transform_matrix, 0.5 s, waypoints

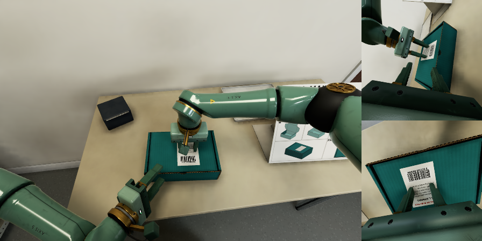R 442 -25 92, 0 0 -100, -4 100 0, 40. L 324 64 138, 83 -49 -25, -30 -3 -95, 49. Base. Head 0 50. Camera 137 0 609, 64 0 -77, 0 -100 0
right matrix: -0.999 -0.044 0.003 0.442 -0.044 0.999 -0.002 -0.025 -0.003 -0.002 -1.000 0.092; gripper: 0.040
left matrix: -0.464 -0.302 0.833 0.324 -0.869 -0.031 -0.495 0.064 0.175 -0.953 -0.248 0.138; gripper: 0.049
base: 0.000 0.000 0.000
head: 0.001 0.874

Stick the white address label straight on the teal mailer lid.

right matrix: -0.999 -0.043 0.002 0.422 -0.043 0.999 -0.003 -0.027 -0.002 -0.003 -1.000 0.100
left matrix: -0.426 -0.322 0.845 0.320 -0.886 -0.042 -0.463 0.108 0.185 -0.946 -0.267 0.153; gripper: 0.060
